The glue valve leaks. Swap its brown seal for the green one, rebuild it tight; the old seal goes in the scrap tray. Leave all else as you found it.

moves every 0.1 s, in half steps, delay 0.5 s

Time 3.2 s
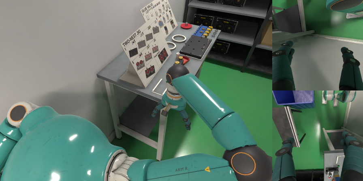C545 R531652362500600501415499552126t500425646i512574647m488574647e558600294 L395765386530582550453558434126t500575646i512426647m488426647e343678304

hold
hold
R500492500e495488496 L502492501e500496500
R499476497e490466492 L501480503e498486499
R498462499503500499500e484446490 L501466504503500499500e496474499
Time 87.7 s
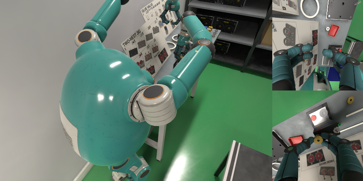C545 R561658482500600500429500429016t500483645i512516646m488516646e563601407 L549626526499600500586500449022t500520629i512481630m488481630e478574502

hold
hold
Rt500508497i500494498m500494498
R501498498500506500500t500503499i500498499m500498499
R503494499500544500500t500499500i500501500m500501500e498490499
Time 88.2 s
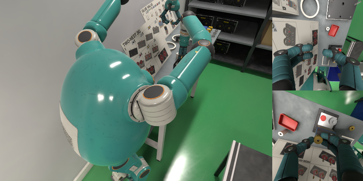C545 R561657482500600500484500401016t500483645i512516646m488516646e563602407 L548626526500600500586500449022t500520629i512481630m488481630e478574502

R503490499498584499500t500498500i500502500m500502500
R503484499498604499500t500497500i500504500m500503500
R500488500499608502500t500496500i500505500m500503500
R501492498499610502500t500495500i500505500m500504500e503490499
R501498498497610501500e503490499
R501498498497608501500
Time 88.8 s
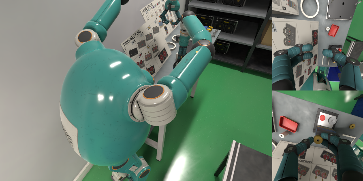C545 R561657482500600500462500407019t500481645i512517646m488518647e563600407 L549626526500600500586500449022t500520629i512481630m488481630e478574502

R498500499497608501500i500501500
R498498499498608499500m500501500
R499500497498610499500e501494498
R499502497499610502500
R498500499499608502500
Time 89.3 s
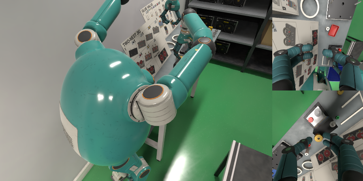C545 R562654482500600500403500474029t500476645i512522646m488522647e563598406 L549626526500600500586500449022t500520629i512481630m488481630e478574502

R498502499497608501500e498494499
R498500499498610499500
R498498499500610500500
R498500499499608502500
R499500502497608501500
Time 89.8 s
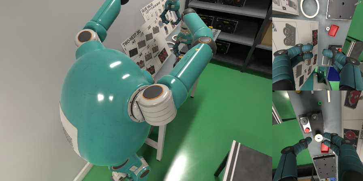C545 R561654481500600500428500570031t500475645i512523646m488524647e564598406 L548626526500600500586500449022t500520629i512481630m488481630e478574502

R499500502497608501500e495492502
R497500501498608499500
R499498502498610499500
R499500502499610502500
R499500502499608502500e498492499
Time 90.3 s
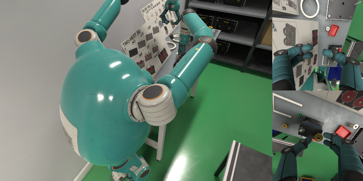C545 R561655481500600500532500595031t500475645i512523646m488524647e563597406 L549626525500600500586500449022t500520629i512481630m488481630e478574502

R499502502498608499500
R499500502498610499500
R499506502499608502500
R501510503499608502500e499498502
R502514501498610499500e497496503
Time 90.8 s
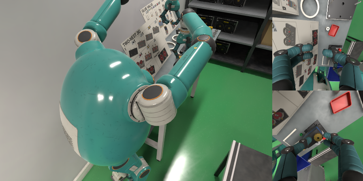C545 R560654482500600500595500530031t500475645i512523646m488524647e563596406 L548626526500600500586500449022t500520629i512481630m488481630e478574502

R502512501498602499500e497498501
R500508500500562500500
R500502500500522500500
R500500500
hold
